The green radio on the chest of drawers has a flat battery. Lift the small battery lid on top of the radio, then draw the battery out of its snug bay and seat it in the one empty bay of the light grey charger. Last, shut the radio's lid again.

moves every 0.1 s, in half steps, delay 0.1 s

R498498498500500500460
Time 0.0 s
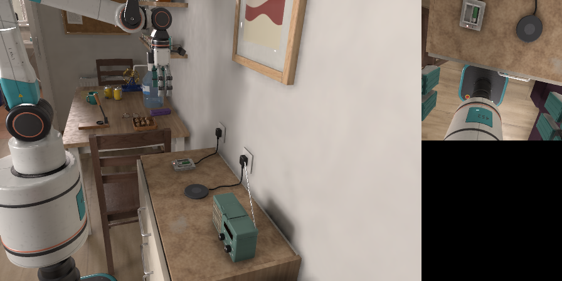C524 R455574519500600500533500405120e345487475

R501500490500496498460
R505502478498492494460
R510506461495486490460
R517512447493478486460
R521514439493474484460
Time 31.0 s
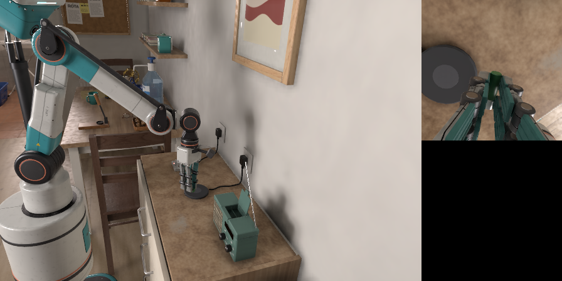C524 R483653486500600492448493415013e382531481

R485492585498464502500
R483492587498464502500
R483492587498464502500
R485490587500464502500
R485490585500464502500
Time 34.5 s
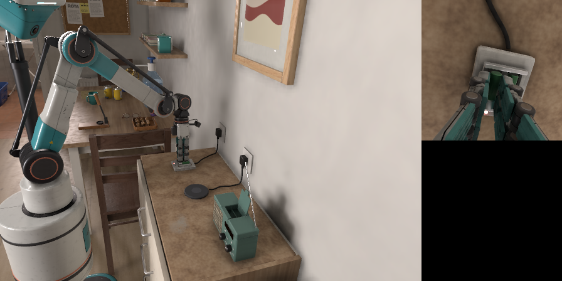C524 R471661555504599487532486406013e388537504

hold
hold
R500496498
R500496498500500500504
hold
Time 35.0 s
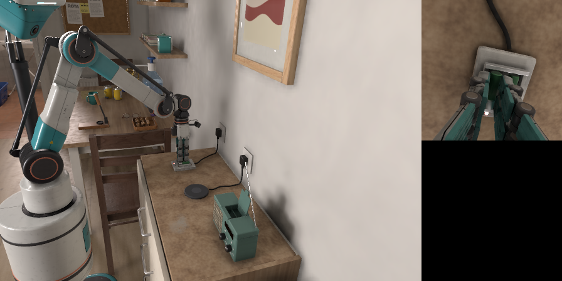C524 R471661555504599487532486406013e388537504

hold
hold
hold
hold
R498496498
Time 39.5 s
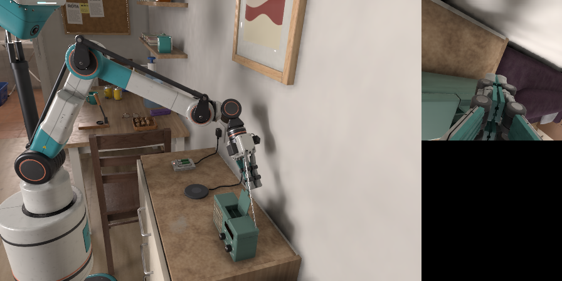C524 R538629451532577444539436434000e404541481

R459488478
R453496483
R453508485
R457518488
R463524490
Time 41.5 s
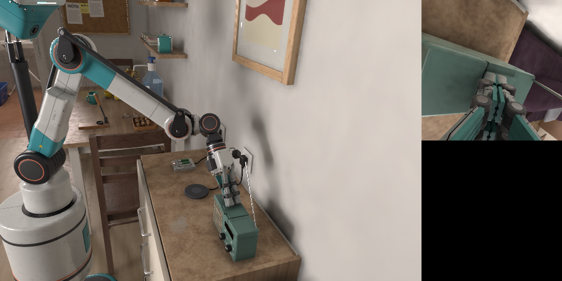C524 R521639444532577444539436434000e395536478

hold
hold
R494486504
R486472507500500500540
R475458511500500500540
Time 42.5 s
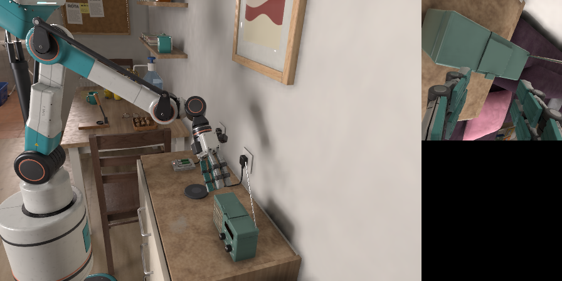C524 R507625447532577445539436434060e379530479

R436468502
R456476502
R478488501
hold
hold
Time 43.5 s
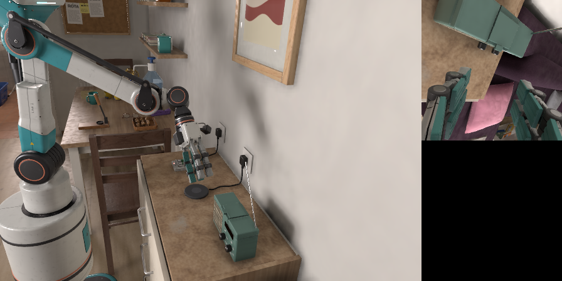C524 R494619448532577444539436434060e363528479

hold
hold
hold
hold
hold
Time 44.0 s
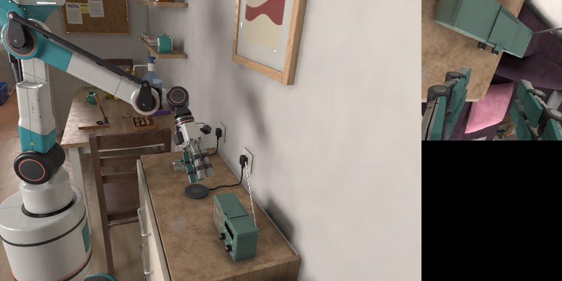C524 R494619448532577444539436434060e363528479

hold
hold
hold
hold
hold
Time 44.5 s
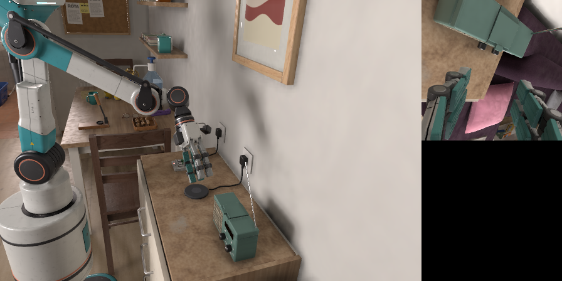C524 R494619448532577444539436434060e363528479

done
